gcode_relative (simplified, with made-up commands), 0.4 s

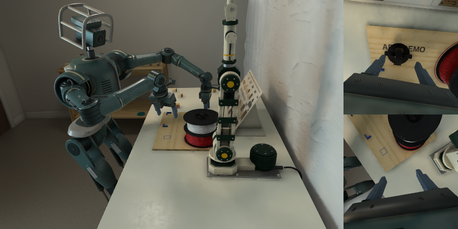R 471 -114 246, 5 33 -94, 99 -16 0, 80. L 574 323 79, 2 0 -100, 5 -100 1, 79. Base. Camera 875 -1164 786, -31 85 -44, 95 31 -6

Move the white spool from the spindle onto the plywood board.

T1 G91 G1 X63.0 Y49.3 Z-38.0
T2 G91 G1 X12.0 Y-31.8 Z33.0 A0.0 B-5.4 C-26.6 S79.4
